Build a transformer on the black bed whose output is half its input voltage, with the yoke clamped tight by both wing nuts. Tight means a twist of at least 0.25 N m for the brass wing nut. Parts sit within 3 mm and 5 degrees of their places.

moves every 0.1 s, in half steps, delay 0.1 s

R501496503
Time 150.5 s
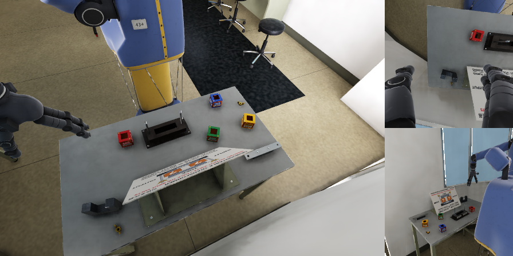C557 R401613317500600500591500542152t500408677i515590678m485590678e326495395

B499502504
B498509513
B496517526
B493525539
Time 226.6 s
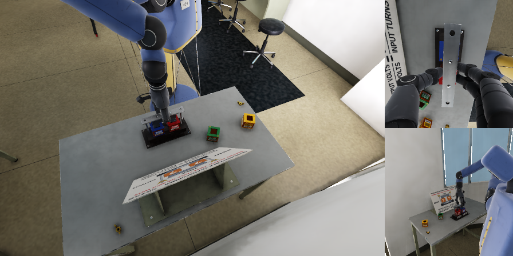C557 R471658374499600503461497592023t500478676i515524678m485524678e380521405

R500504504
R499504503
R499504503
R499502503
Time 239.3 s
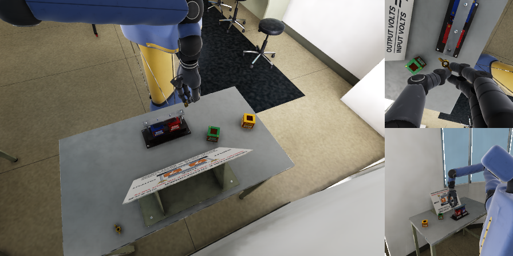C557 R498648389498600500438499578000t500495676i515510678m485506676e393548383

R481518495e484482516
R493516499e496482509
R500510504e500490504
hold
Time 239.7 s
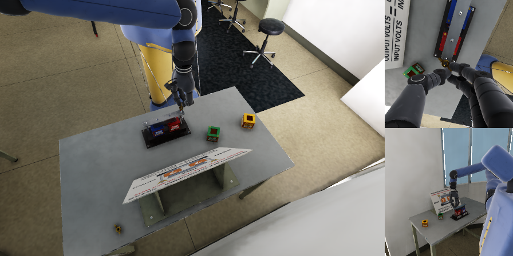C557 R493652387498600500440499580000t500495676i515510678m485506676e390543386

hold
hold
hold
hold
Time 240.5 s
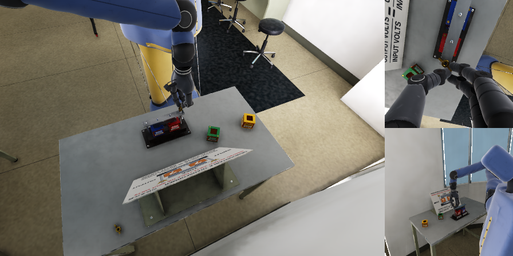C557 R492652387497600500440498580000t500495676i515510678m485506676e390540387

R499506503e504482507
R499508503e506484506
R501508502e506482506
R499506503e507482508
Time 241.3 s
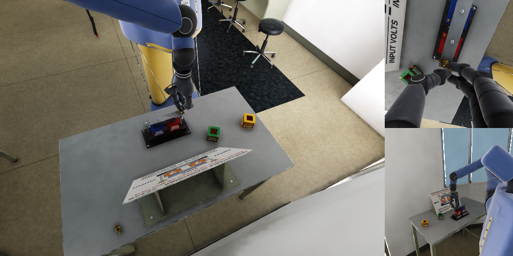C557 R492656387497600500439498580000t500495676i515510677m485506676e394531390

hold
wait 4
R498498501t500504498i500494498m500497499
R498496501t500499500i500499500m500499500
Rt500498500i500501500m500502500
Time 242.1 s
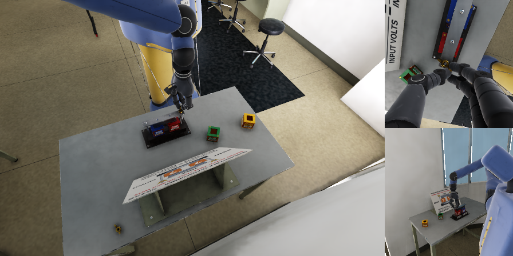C557 R492656387497600500439498580000t500494676i515510678m485507677e394531390

Rt500497500i500503500m500503500
Rt500496500i500504500m500504500
Rt500488501i500509500m500509501
Rt500476501i500519500m500517501
Rt500471500i500516500m500517501
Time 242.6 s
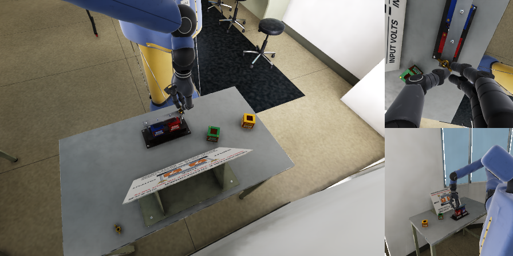C557 R492656387497600500440498580000t500491675i515514678m485511677e393531390

Rt500476499i500509500
Rt500494500
R494496497t500504501
R480494486500500496500t500507501m500501500
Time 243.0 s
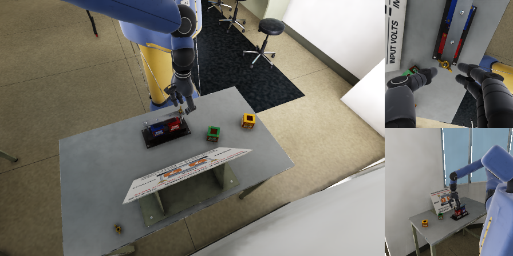C557 R492656386497600500440498580043t500462675i515529678m485527678e393531390

R470494483499500494500
R465494487t500502500
R465496499
R466498510t500502500
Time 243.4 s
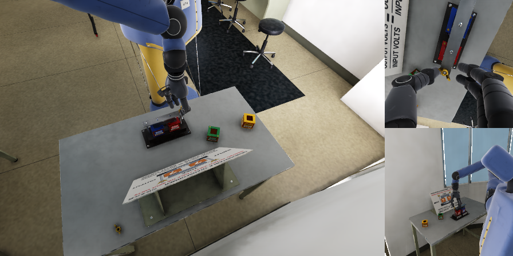C557 R486655383500600500439500580038t500468677i515529678m485528678e384531395

R472498520
R481498527
R491498533t500504499
R502496536t500505499
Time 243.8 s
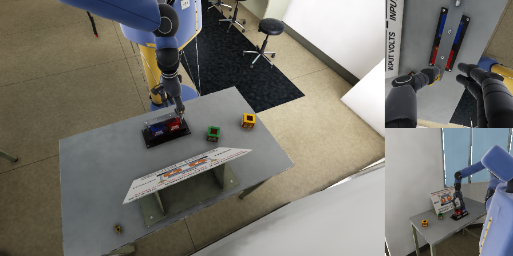C557 R481656386500600500440500580039t500467677i515529678m485528678e380530398

R514496533t500505499
R527494528t500504499
R534496515
R536498503
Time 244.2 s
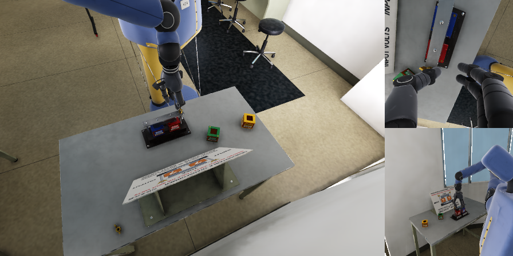C557 R483655392500600499440500580034t500473676i515529678m485528678e382531397

R532498491t500498501
R526498481t500496501
R518498474t500494502
R507500471t500492502
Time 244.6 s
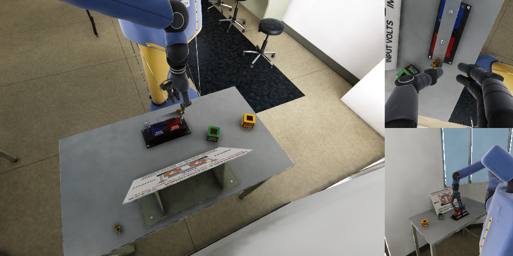C557 R489655390499600500440500580030t500476675i515529678m485528678e388532392

R494498469t500491502
R483498473t500492502
R474498482t500495501
R469498494
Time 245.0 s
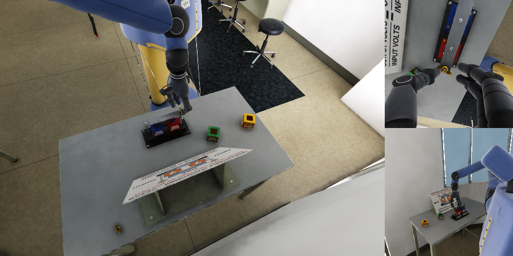C557 R488655384500600500439500580038t500468677i515529678m485528678e387533393

R470496508
R471494518t500503499
R478496526t500505499
R486498533t500506499
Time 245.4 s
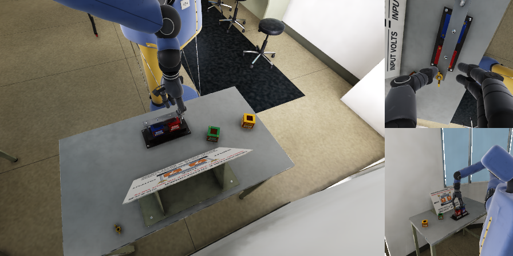C557 R482655384500600500439500580042t500464678i515529678m485528678e381531397

R499498535t500507499
R511498535t500507499
R525500532t500507498
R535500522t500505499
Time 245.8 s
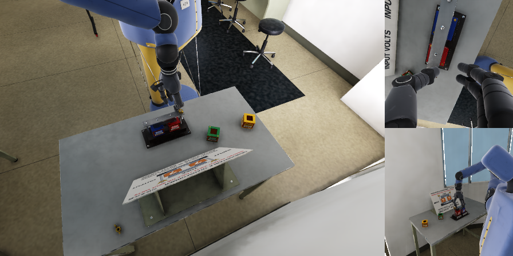C557 R481655390500600499440500580037t500469677i515529678m485528678e380531398

R539500508
R535500496t500499500
R528500484t500496501
R522500474t500495501
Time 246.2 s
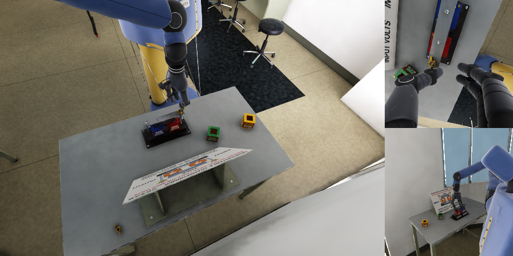C557 R488656392499600500440500580030t500476675i515529678m485528678e386533392

R510498469t500493502
R497496470t500492502
R484496475t500493502
R473494481t500495501
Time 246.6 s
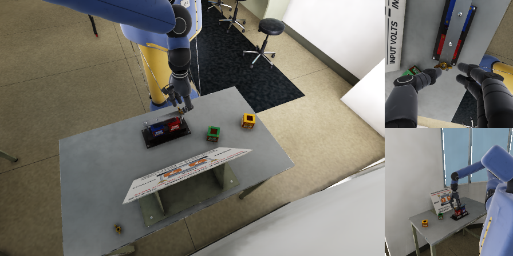C557 R490656386500600500439499580034t500472676i515529678m485528678e388534391

R468496493
R466498505
R468500516t500502500
R474500526
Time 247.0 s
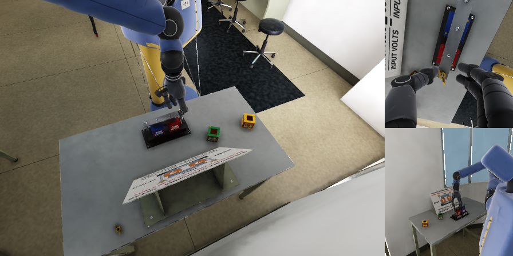C557 R484656383500600500439500580041t500465677i515529678m485528678e382533395

R485498534t500505499
R496498537t500506499
R508498535t500507498
R520498532e515506487
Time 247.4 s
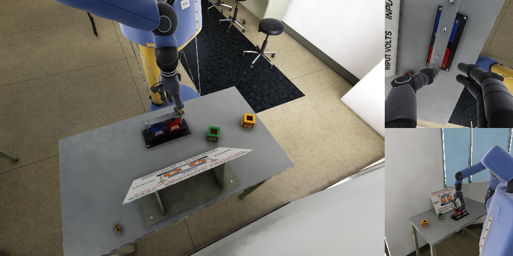C557 R480656389500600499440500580040t500466677i515529678m485528678e379532398

R530498524t500505499e525510479
R536498514e526516474
R536500498t500500501e526518474
R532500484t500498501e523514480
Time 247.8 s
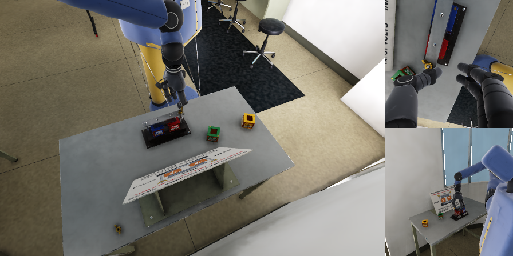C557 R486656393499600499440500580032t500474676i515529678m485528678e384533394

R523500476t500496501
R513498470t500494501
R499496470t500493501
R488496470t500492501
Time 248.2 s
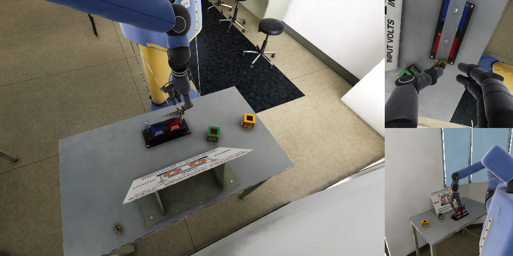C557 R490657388500600500439500580031t500475675i515529678m485528678e389534391

R477496476t500493501
R472494486
R468494500t500498501
R468496513t500501500
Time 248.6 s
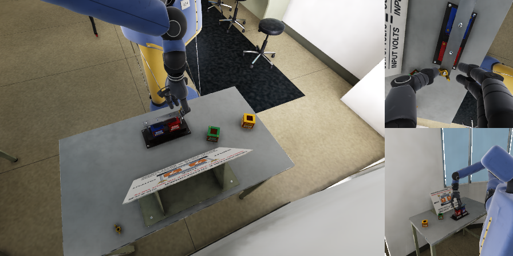C557 R486656383500600500439500580040t500466677i515529678m485528678e385534394

R473498522t500503500
R483498530t500505500
R493498536t500506499
R504498536t500508499
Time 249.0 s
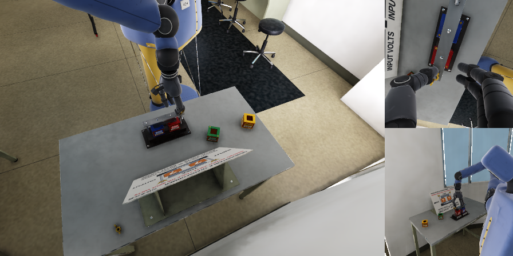C557 R481656387500600500440500580042t500464678i515529678m485528678e380532398

R520500535t500507499
R533500530t500506499
R536500514
R535500501
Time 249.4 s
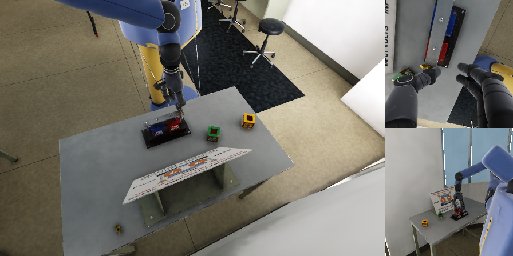C557 R484656393500600499440500580033t500473676i515529678m485528678e382533395

R531500490t500498500
R525498479t500496501e522494490
R514496472t500494501e522466506
R503496469t500493501e512462514
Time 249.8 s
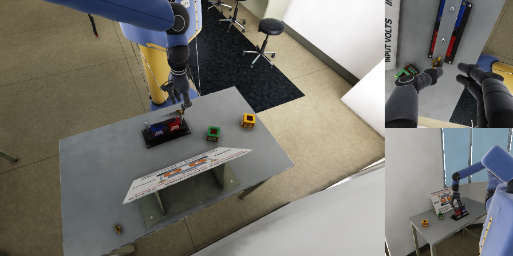C557 R490657390499600500440500580030t500476675i515529678m485528678e388534391

R490496469t500492502e493482513
R478498473
R471498482t500495501
R467496494t500498500
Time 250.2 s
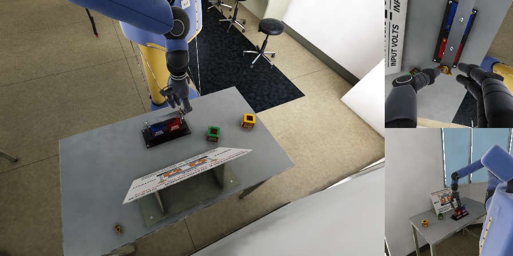C557 R488657384500600500439500580038t500468677i515529678m485528678e389528394

R472494504t500501500
Rt500504499
Rt500506499
Rt500508498
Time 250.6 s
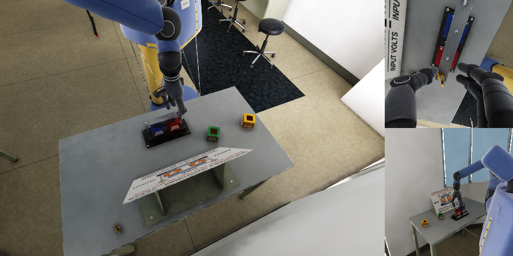C557 R483656383500600500439500580043t500463678i515529678m485528678e384527397

Rt500509498
Rt500509498
Rt500510498
R498496505
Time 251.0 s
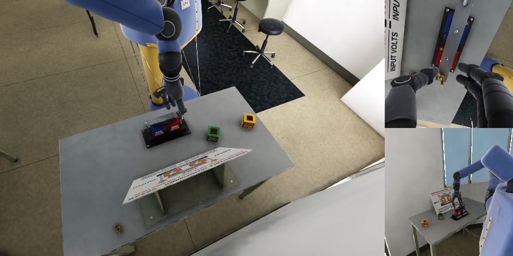C557 R483657383500600500440500580040t500466677i515529678m485528678e384527397

R499494503t500510498
R500490500
R500480500
R499466503t500507498
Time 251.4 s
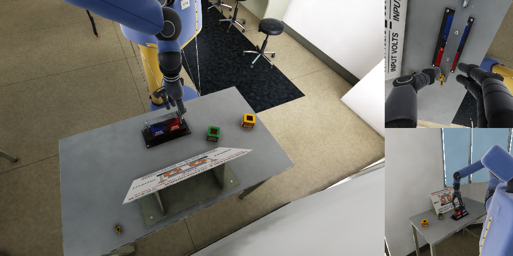C557 R483656382500600500440500580036t500470677i515529678m485528678e384527398

R493458492
R487460473t500501499
R478466444t500495501
R469470416500498500500t500494501
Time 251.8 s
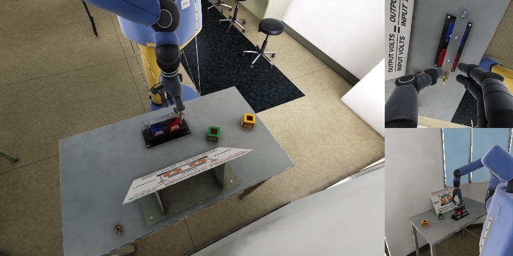C557 R482649379500600500440500580030t500476675i515529678m485528678e383523402

R463470406500494500500
R461470407500492500500
R460472408498492501500
R458474409498492501500
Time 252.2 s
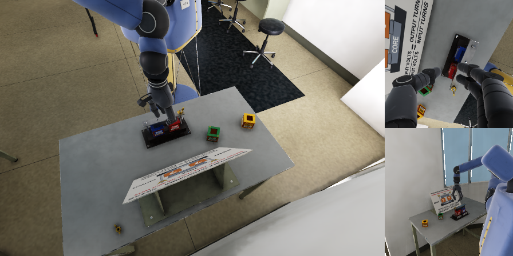C557 R474643359500600501437499577035t500471676i515529678m485528678e381520405

R456474405498492501500
R456476405498492501500
R455476404497492502500
R453472405497492502500
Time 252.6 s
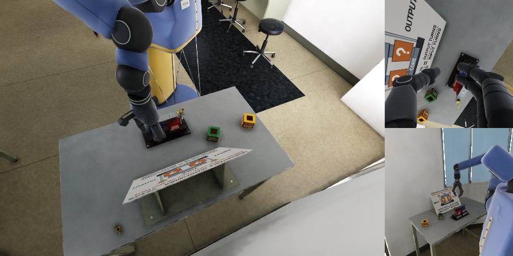C557 R464638338500600501432499573035t500471676i515529678m485528678e383517405

R457470407497492499500
R461470407497492499500
R461472407498492501500
R463474406497492502500
